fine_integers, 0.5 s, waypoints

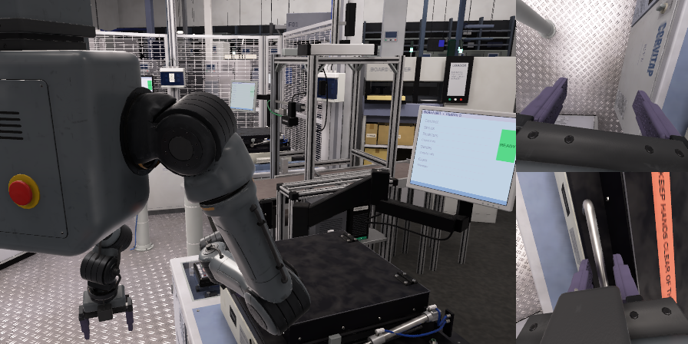R 509 -184 279, 50 -21 -84, 48 -74 47, 33. L 286 114 252, 22 14 -97, 53 -85 0, 94. Base. Camera -522 -471 924, 94 22 -27, 23 -97 0
50943,-18434,27874,25571,8726,5999,3280,28632,11433,25200,-29297,-8334,-3840,9400,0,0,0

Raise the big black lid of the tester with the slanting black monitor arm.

50932,-18430,27883,25545,8844,6025,0,28665,11438,25179,-29299,-8336,-3839,9400,4,0,0
